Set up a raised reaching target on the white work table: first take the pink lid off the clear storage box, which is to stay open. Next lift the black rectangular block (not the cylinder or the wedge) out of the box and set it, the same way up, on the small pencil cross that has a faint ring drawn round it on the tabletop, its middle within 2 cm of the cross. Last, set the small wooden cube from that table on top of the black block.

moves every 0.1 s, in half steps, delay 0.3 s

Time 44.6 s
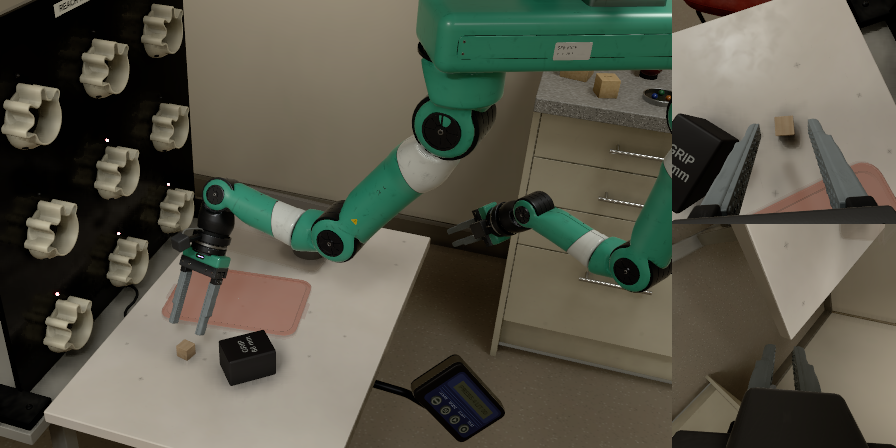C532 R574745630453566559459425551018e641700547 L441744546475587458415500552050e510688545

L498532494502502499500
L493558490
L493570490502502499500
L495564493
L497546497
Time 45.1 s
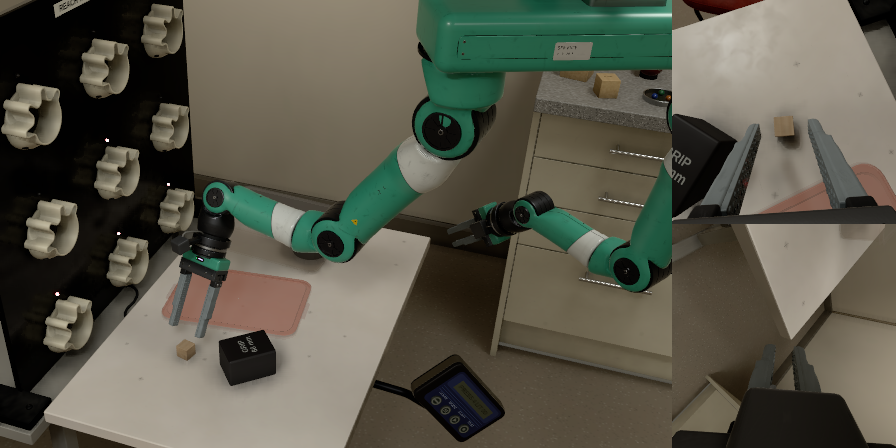C532 R574745630453566559459425551018e641700547 L441746545475587459415500552050e510688545

L500528500
hold
hold
hold
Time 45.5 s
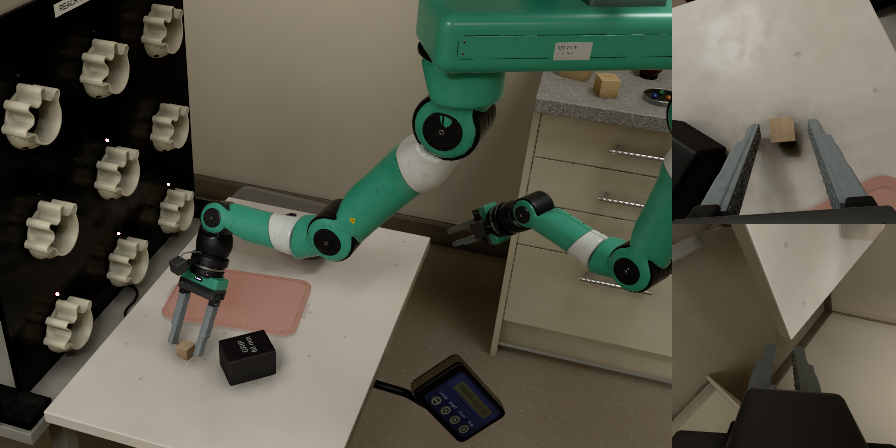C532 R574745630453566559459425551018e641700547 L440756544475588459415500553050e509687545

L500502500500502500460
L500500500500502500460
L500500500500500500460
L500500500500500500468
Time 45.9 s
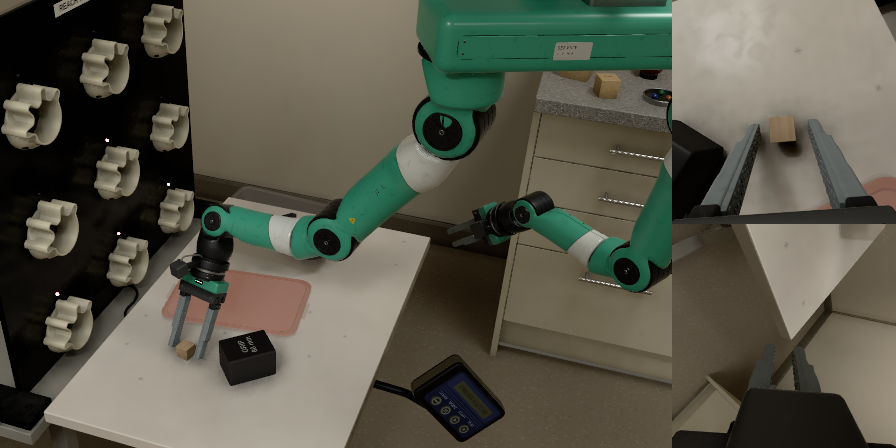C532 R574745630453566559459425551018e641700547 L440757544475588459415500553050e508687545

hold
hold
hold
hold
L500456500
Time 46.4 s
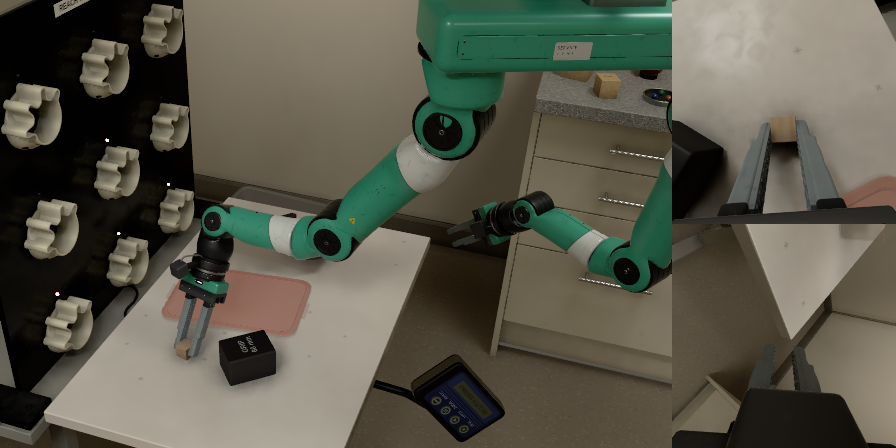C532 R574745630453566559459425551018e641700547 L440757544474588459415500553024e509687545

L502412499
L515380494500508500500
L532378489498518501500
L553408482497530499500
L570440477497540499500
L580470474497544499500
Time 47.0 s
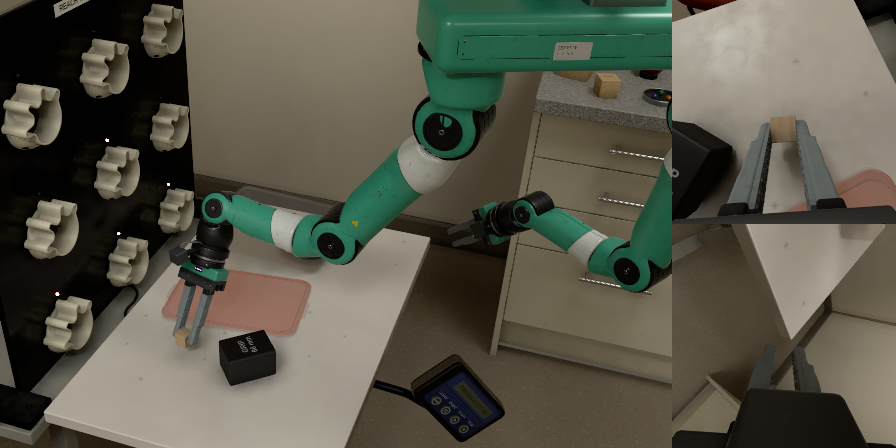C532 R574745630453566559459425551018e641700547 L440747544473588460416499554024e511689544

L584488473497548499500
L586496472497550499500
L586502472500550500500
L583512475500548500500
